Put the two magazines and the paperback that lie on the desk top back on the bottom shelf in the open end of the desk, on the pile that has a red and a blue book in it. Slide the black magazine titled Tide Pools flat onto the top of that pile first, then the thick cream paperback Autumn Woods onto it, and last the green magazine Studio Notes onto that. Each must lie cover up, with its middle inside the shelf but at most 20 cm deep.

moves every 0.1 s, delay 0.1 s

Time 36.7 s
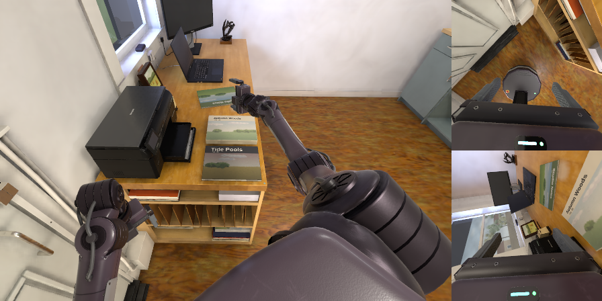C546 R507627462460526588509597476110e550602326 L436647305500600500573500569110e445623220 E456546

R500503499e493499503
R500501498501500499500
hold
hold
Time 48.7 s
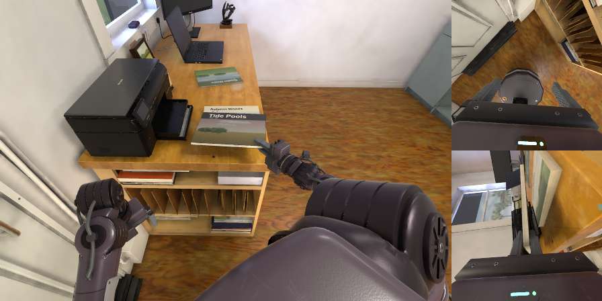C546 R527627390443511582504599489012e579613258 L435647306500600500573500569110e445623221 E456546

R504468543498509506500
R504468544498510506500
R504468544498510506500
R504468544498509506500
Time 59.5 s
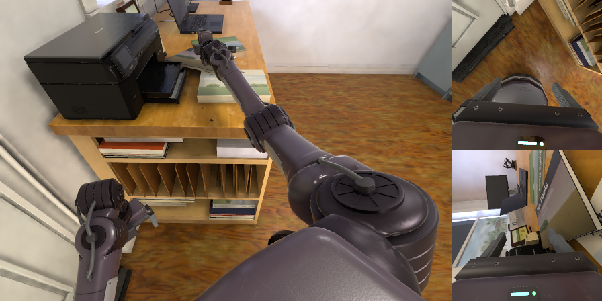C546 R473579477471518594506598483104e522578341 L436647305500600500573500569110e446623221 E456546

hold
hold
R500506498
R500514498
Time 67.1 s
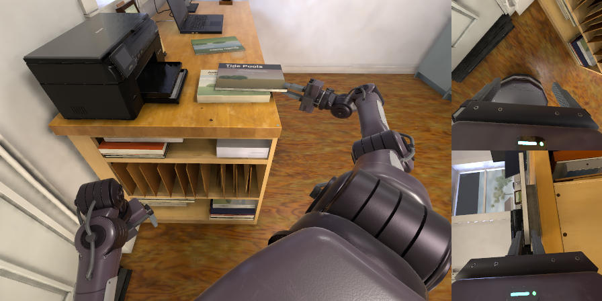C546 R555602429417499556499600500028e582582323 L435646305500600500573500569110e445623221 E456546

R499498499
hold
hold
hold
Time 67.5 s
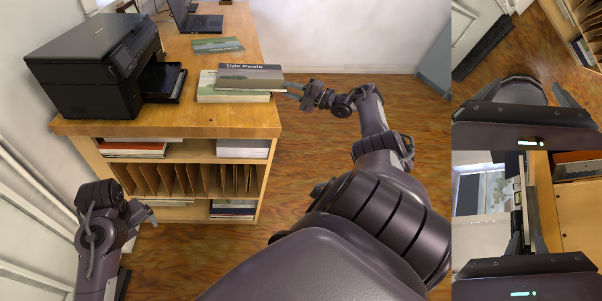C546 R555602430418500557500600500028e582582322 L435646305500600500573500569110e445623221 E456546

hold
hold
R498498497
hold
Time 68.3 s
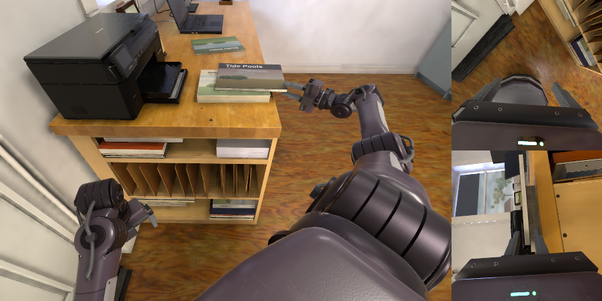C546 R553602430419500559500600500028e581587320 L435647305500600500573500569110e445623221 E456546

R490499503500514499500e484548474
R490498505501515500500e479542476
R492498504500512501500
R496498501500506501500
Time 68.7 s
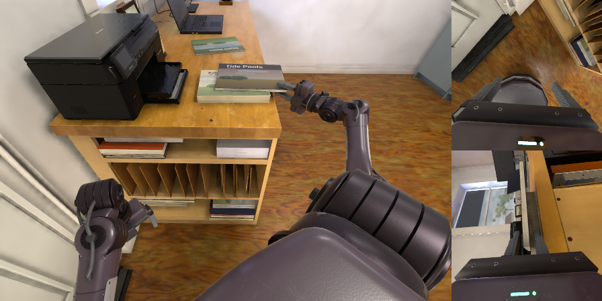C546 R549602433433500575500600499028e573605310 L435647306500600500573500569110e445623221 E456546

hold
hold
R500498499500500500472
hold
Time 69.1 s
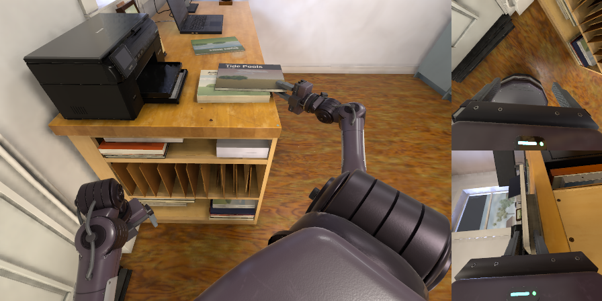C546 R549602433434500575500600499028e573606309 L435647306500600500573500569110e445623221 E456546

hold
hold
hold
hold
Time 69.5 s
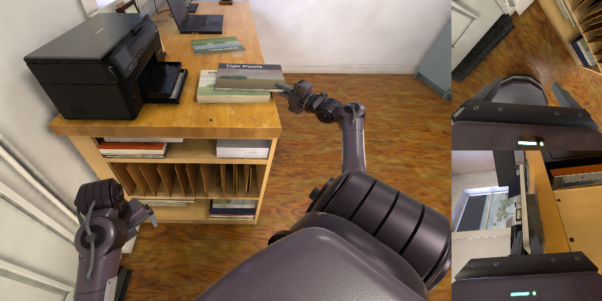C546 R549602433434500575500600500012e572606309 L435647305500600500573500569110e445623221 E456546

R499498498
hold
hold
hold
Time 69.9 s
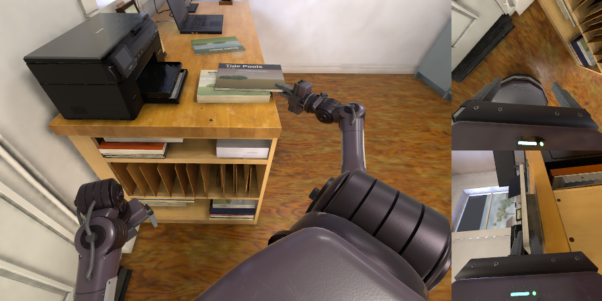C546 R549602433434500575500600500012e572606309 L435647305500600500573500569110e445623221 E456546

hold
R500498499
hold
hold
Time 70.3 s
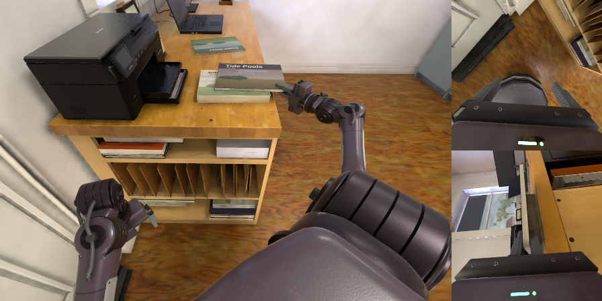C546 R549602433434500575500600500012e572606309 L435647305500600500573500569110e445623221 E456546

R498488500500501500500
R497479501500503500500
R496472501502503500500
R496470499504503503500
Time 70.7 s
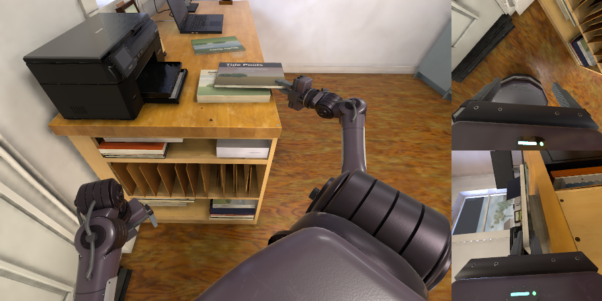C546 R547595433437504577503600497012e572606308 L435647305500600500573500569110e445623221 E456546

R496469500504502504500
R497472500503502503500
R498481499
hold
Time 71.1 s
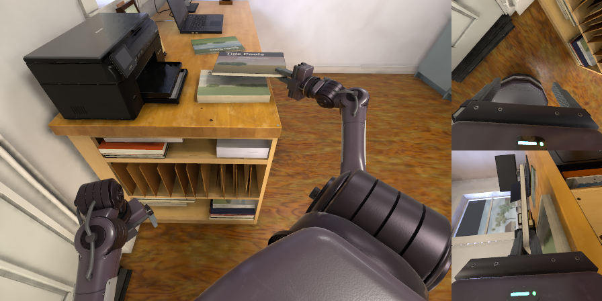C546 R546587434439504579502600497012e572606310 L435647305500600500573500569110e445623221 E456546

R500496498503500503500
hold
R498494501504501503500
R491485517503504500500
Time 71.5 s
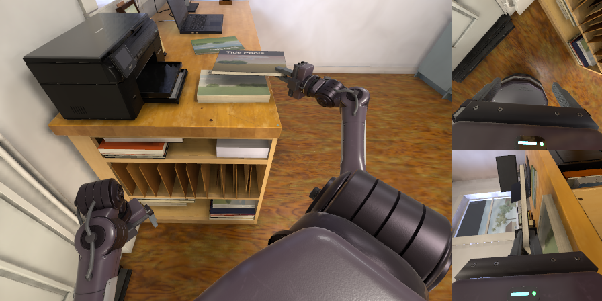C546 R546586436440503580502600498012e571606310 L435647305500600500573500569110e445623221 E456546

R483477535501508497500e489486527
R479471542500510496500e487479533
R478471541499509496500e487475533
R477471538499508495500e486471533
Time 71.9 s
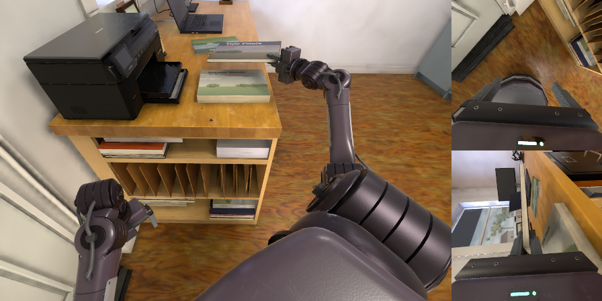C546 R538578452453512587511599492012e567598322 L435647305500600500573500569110e445623221 E456546

R475473533500508495500e482472532
R468477527500506494500e478476527
R461481521500504494500e473477526
R454485515499502494500e469480523
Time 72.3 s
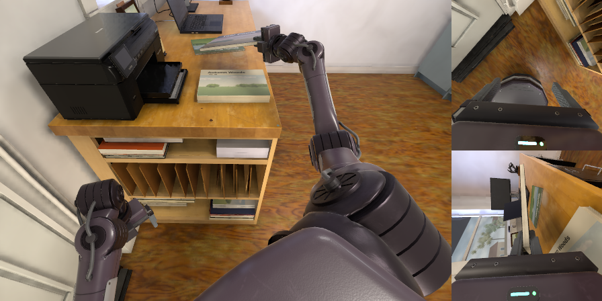C546 R522570467466525591523596482012e559586334 L435647305500600500573500569110e445623220 E456546

R449486510499501493500e466482520
R446489508499500493500e463481518
R446488508500499493500e460478515
R445489507500499493500
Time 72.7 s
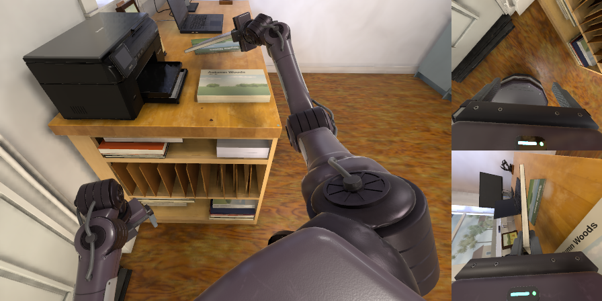C546 R500567473471536589536590475012e543576342 L435647305500600500573500569110e445623220 E456546

R447490506499500493500
R456490504500500494500
R467490503501499497500
R474492502501499498500
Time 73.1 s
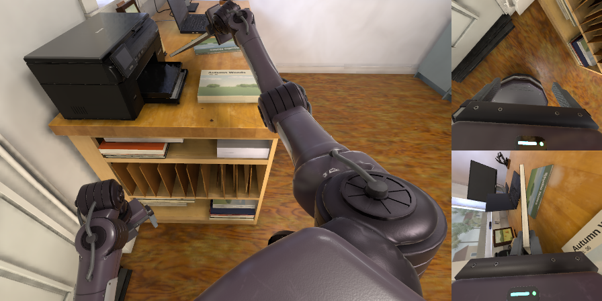C546 R485565476476542587543585471012e528563345 L436647305500600500573500569110e446623220 E456546

R475492501501500497500
R481492499502500498500e470464495
R491493496503499500500e483480496 Le500500503
Re494497499 Le500495501
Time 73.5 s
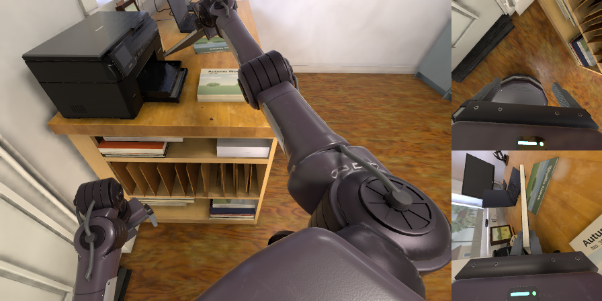C546 R478562477477546586547582469012e518547344 L436645305500600500573500569110e446623221 E456546

R501494497e496502500 Le501491500
R500496497504500501500e496503500 Le501492499
Re496504500
hold
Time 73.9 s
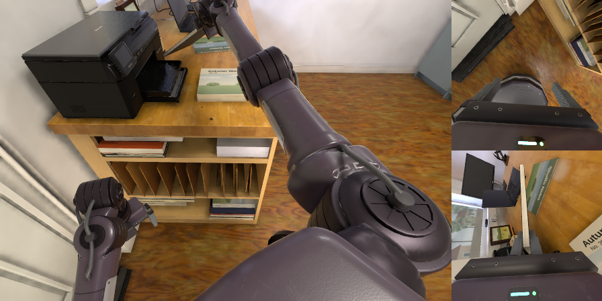C546 R477562477478545586547583469012e518547344 L436645305500600500573500569110e445623221 E456546

R500496496504500501500
R501496497e494498498
R502508496e497511500
R502515494e502530502 Le500499501
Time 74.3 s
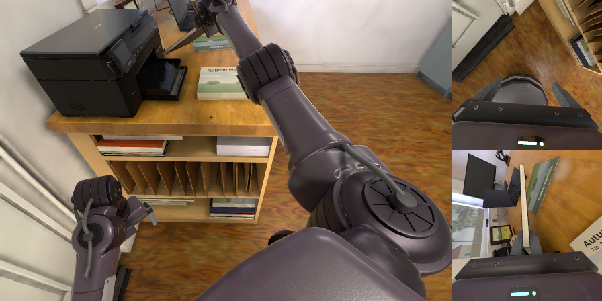C546 R477563477478544587547583470012e519549344 L436644305500600500573500569110e445623222 E456546

R504519495e503532501
R504515496e501521499 Le500499502
R501496494503500501500 L500499498500500500500
hold
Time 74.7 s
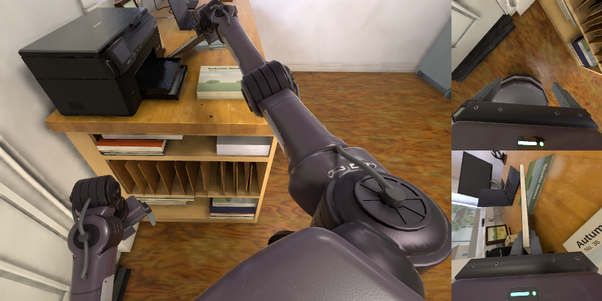C546 R478568476478546586548582469012e521557345 L435643305499600499573501569110e446623222 E456546

hold
hold
R499493498
hold
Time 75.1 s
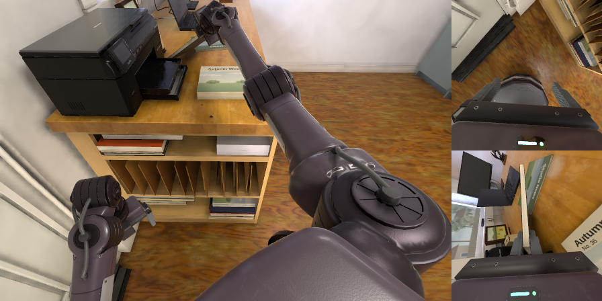C546 R478568476478546586548582469012e522557344 L435643305499600499573501569110e446623221 E456546

R500495498 L498499501502500501500
R501500499504500502500 L495500505503500503500
R502504499505500502500 L493501506504500504500
R503506499 L493502506505500504500
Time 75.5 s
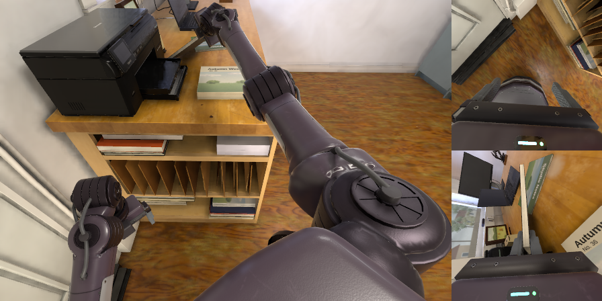C546 R479570477477544587547583471012e522559345 L433644307496600503573501569110e445623221 E456546

R507503498503499501500 L493502506505500504500
R514499495501499500500 L493501507504500504500
R519496494500499499500 L492501507504500504500
R520495494 L492501506504500504500
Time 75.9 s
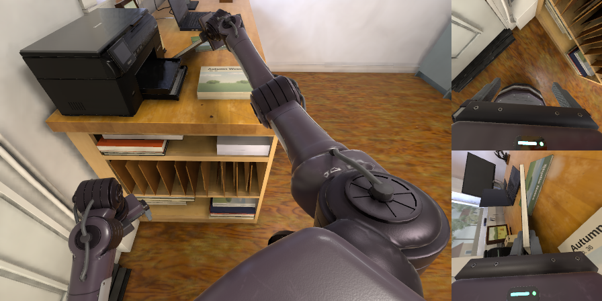C546 R484571476473542587547584474012e528564345 L429645311489599510572501569110e442623220 E456546

R520495494500500499500 L495501504503500503500
R521496495499501498500 L498500501502500501500
R522496496499501497500
R522496496499501497500
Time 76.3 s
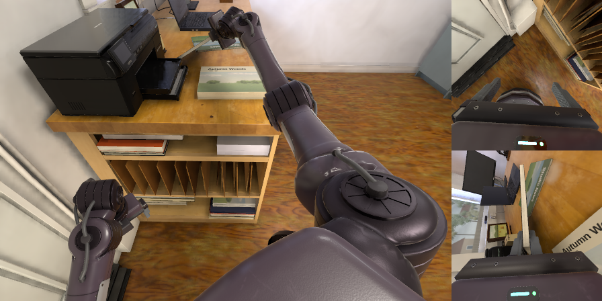C546 R491569475470542585549584475012e535566345 L428645312488598512573501569110e441623220 E456546

R517498497499502497500
hold
R504500498499503497500
hold
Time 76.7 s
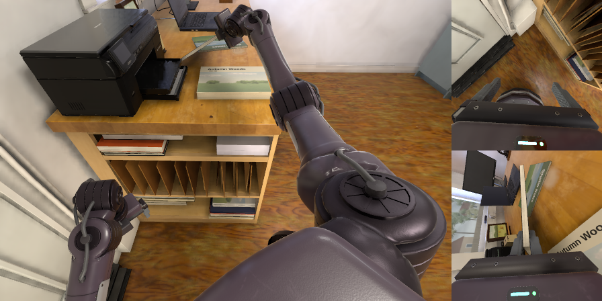C546 R494569475469543585549584476012e537566345 L428645312488598512572501569110e441623220 E456546

hold
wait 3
L500499498
hold
hold
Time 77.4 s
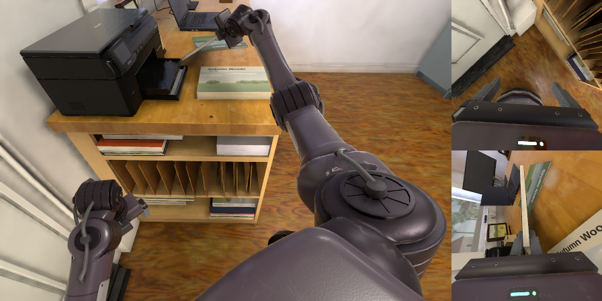C546 R494569475469543585550584476012e537566345 L428645312488598512572501569110e441623220 E456546

R502498498
R500486498
R499474497
R500467497500504500500
